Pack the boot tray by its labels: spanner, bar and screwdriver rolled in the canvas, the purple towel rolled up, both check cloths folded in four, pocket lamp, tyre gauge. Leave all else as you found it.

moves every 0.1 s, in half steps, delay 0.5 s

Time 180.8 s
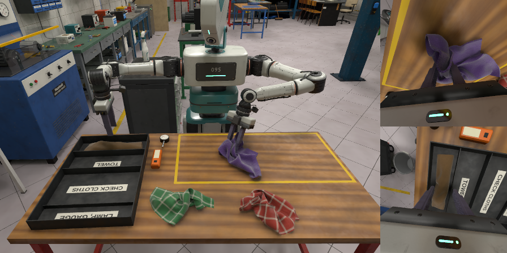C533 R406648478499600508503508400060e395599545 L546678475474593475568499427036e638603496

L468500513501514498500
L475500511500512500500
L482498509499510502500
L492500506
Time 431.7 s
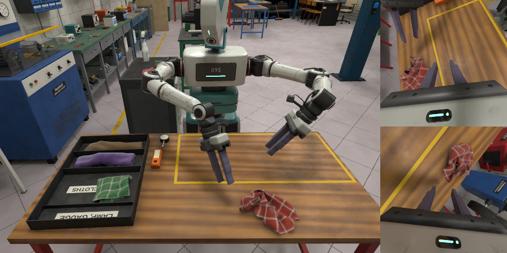C533 R530659400527583452546445431051e457594485 L573647433443582502516509598040e642601500

hold
R506506496501504498496
R511512491503508497493
R517518487504510495500
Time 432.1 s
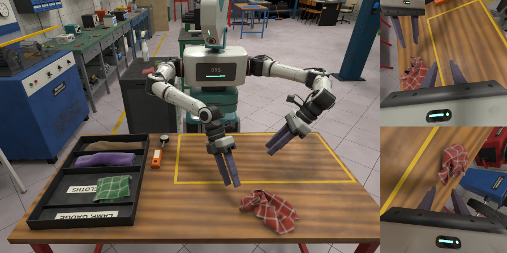C533 R535660399529581449540441429051e462596485 L573647433443582502516509598040e642601500

R521518482504510495496
R522520478504510495500
R520522477504510495497
R518522479501508496500
R517520480501504498500
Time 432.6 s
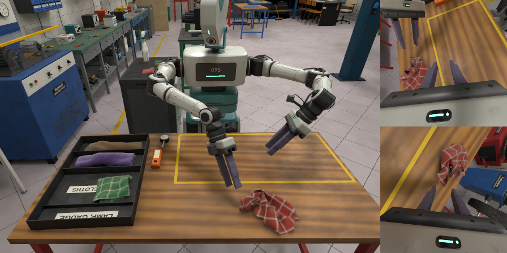C533 R535661398529581449538441428050e464597484 L573647433443582502516509598040e642601500

R512518483499502497500
R509520486
R507522485
R508522488500500500503
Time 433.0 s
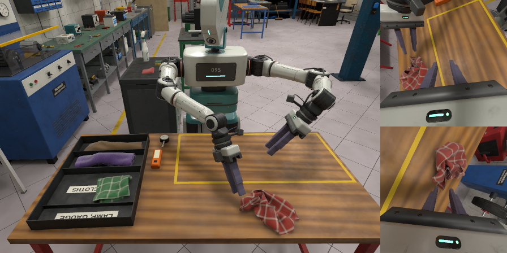C533 R540665394528582450530443423036e474602484 L573647433443582502516509598040e642601500

R508518490
R504516493500500500497
R503512492
R502512494
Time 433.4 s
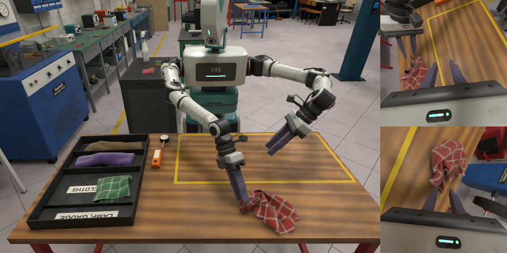C533 R543670389528581449526443422036e482607484 L573647433443582502516509598040e642601500

R503506497
hold
hold
hold
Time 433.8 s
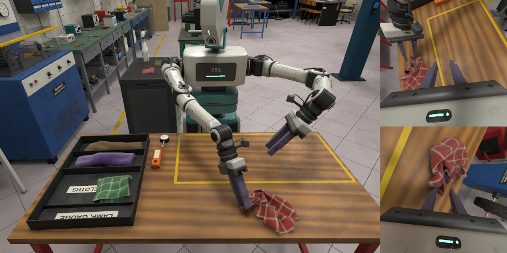C533 R545674387529582450526443422039e490611486 L573647433443582502516509598040e642601500

hold
hold
R500500500500500500495
R499500502500500500489
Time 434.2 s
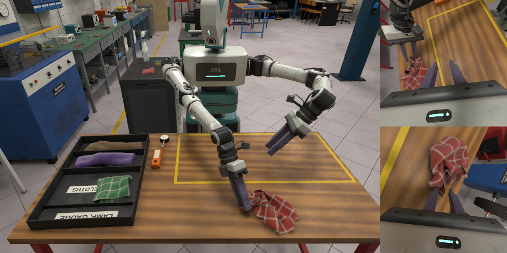C533 R545676386529581450526443422033e496612488 L573647433443582502516509598040e642601500

R499502502
R499502502499500502484
R501502504
R499502502500500500495
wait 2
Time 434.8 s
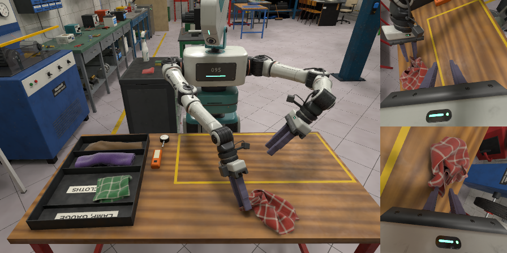C533 R545676387528582450526443422033e495612488 L573647433443582502516509598040e642601500

hold
R499502502
hold
hold
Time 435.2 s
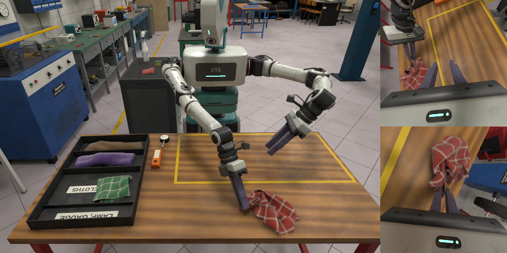C533 R545676387528582449526443422012e492612487 L573647433443582502516509598040e642601500

R500498500500500500488
hold
hold
hold
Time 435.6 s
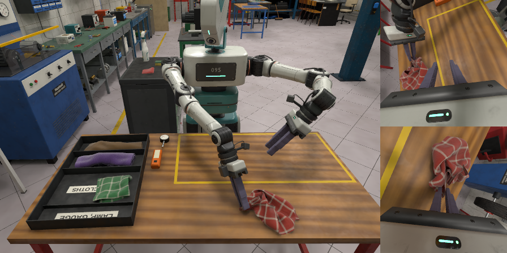C533 R545677387528582450527443422012e492612487 L573647433443582502516509598040e642601500

hold
hold
hold
hold
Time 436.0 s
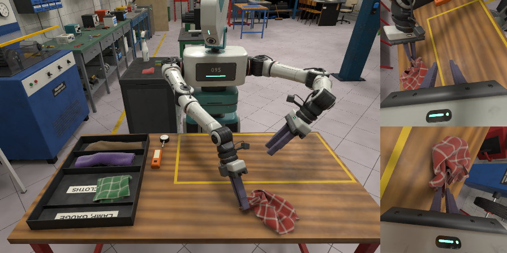C533 R545677387528582449526443422012e491612487 L573647433443582502516509598040e642601500

R499490502
R498480506498502499500
R495472509
R492468512
R492460512501500498500
R493454515499502497500
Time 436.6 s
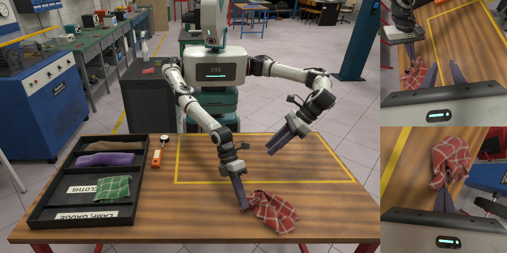C533 R545677387528582449526443422002e491612487 L573647433443582502516509598040e642601500

R492452516499502497500 L499500502
R492450516 L499500504500498500500
R492448516499502497500 L498498506501498503500
R492448518 L497498508501498504500
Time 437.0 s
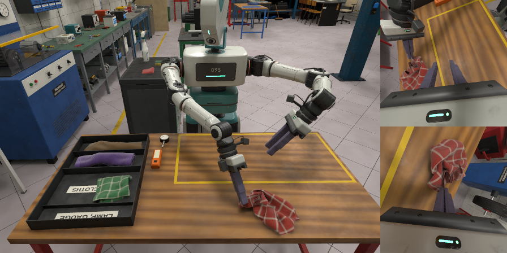C533 R544672389528581448526442423002e483607485 L573647433443582502516509598040e642601500

R491448520499502497500 L495496509499496504500
R490446522 L492494510500494506500
R488442523498504499500 L491494514500494506500
R488438523498504499500e473452512 L492496516500492506500
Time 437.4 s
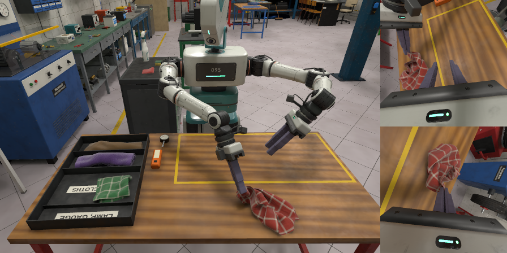C533 R542662392528580447524441423002e474600484 L573647433443582502516509598040e643601500

R485434527499504497500 L490494516499492508500
R484430528499504497500 L490494518499492510503
R485428531499504497500 L487494519499492510500
R485426531499506497500 L489492521501490511500
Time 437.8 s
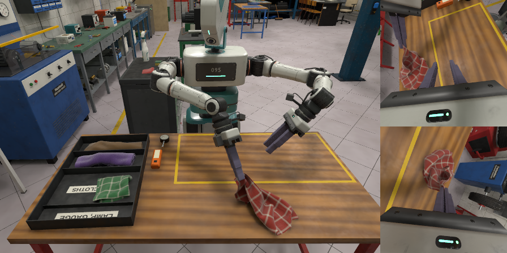C533 R540649397529579445521439424002e466592485 L572646435440580500512509599040e645602502

R485428531498506499500 L489490521501490511500
R485430531498504499500 L488490523500490513496
R485432533499504497500 L486490523500488513500
R483434532499506497500 L486490523500488513495
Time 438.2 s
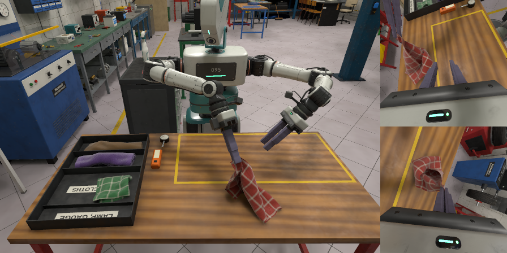C533 R537634402528577443518437424002e459582488 L570645439435576495505511599040e650603507

R483438532496506499500 L486490523500488513505
R483444532496506499500 L488490523500488513500
R485450533499504497500 L488490523500488513500
R483458532499504497500 L487490525499488515500
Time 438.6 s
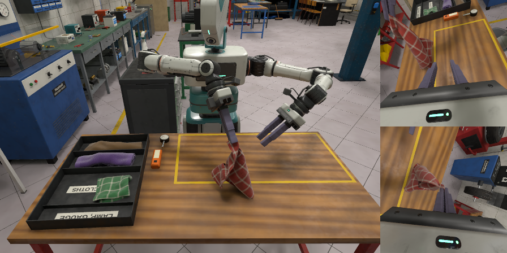C533 R534618409527576440514436425002e454573492 L567643443430570490497511599043e655605513

R482464534501504498500 L487490525497488514500
R481468538503504499500 L487490525497488514500
R480470542504504499500 L487490525500488513500
R477470543502506501500e480476527 L488490523500488513500
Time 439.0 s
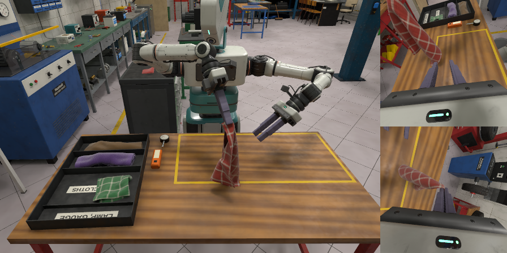C533 R530604417525574437510434426002e449566497 L564641448425564483486510598038e659606521

R477474545502506501500e480476529 L488492523500488513500
R476474547504504499500 L488492523500488513500
R476474547504504499500 L489490521500490513500
R476476547504504499500 L491490520500490513503
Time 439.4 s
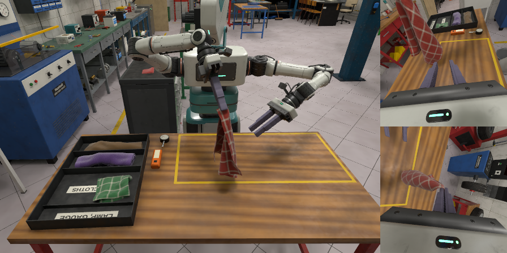C533 R526596425525574437507434425002e444562501 L561638454421555474476510596038e663606529

R477478545503504499500 L492492518500490513500
R477480543503504499500 L490494518498490512500
R478480539504504499500 L491494514499490510500
R482482536504504499500 L494494513501490509503
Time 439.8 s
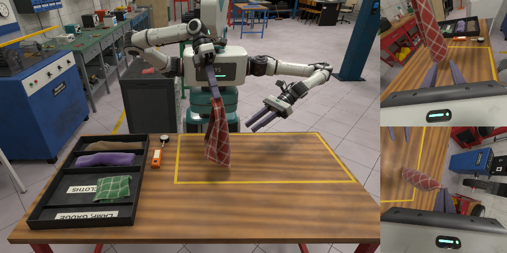C533 R522590433523574437504435424002e439558507 L559637458419549468467507594038e666606536

R484484530502504501500 L496494511499492508496
R487488527502504501500 L496494511499492508500
R489490521 L497496509499492508500
R490492516503502499500 L496498505499494508500
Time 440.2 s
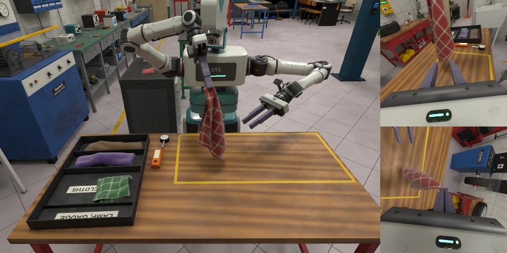C533 R516584444521575438501436423002e434556512 L557634463418540460458504591038e668606542

L497498503
hold
hold
R500500500
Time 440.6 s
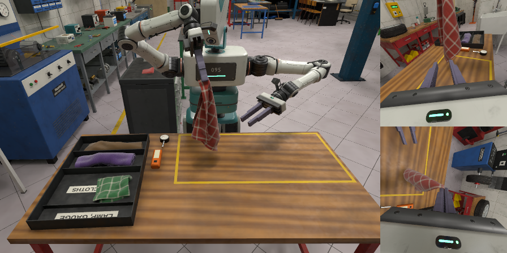C533 R512581452520577439499438422002e431554516 L556633465418534454451501587037e668605546

hold
hold
hold
hold
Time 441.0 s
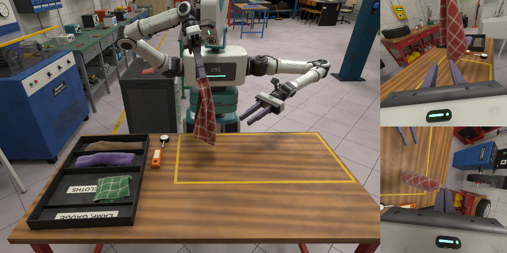C533 R511580454520577440498439421002e430554517 L555633466418531451449500586037e669605547

hold
hold
hold
hold
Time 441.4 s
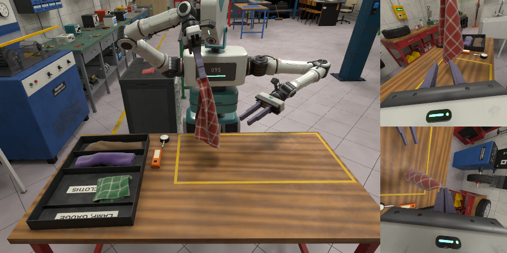C533 R511580454520577440498439421002e430554517 L555633466418531451449500586037e668605547

hold
hold
hold
hold
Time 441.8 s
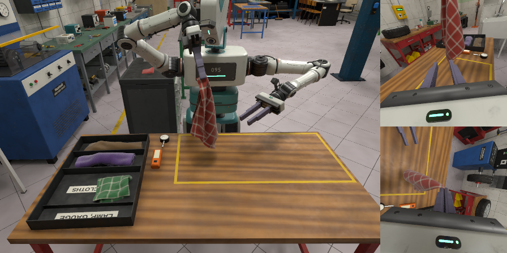C533 R511580454520577440498439421002e430554517 L555633466418531451449500586037e668605547

hold
hold
hold
hold
